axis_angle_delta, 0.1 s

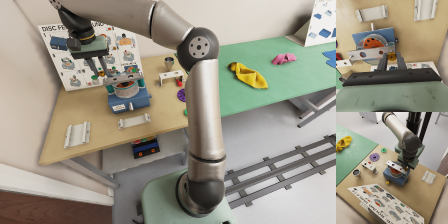R 494 251 182, 0 0 -100, 5 100 0, 25. Base. Camera 4 128 485, 59 -18 -79, -29 -96 0

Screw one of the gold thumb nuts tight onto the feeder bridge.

position: 0.0 0.0 -0.2; gripper: 0.1
base: 0.0 0.0 0.0
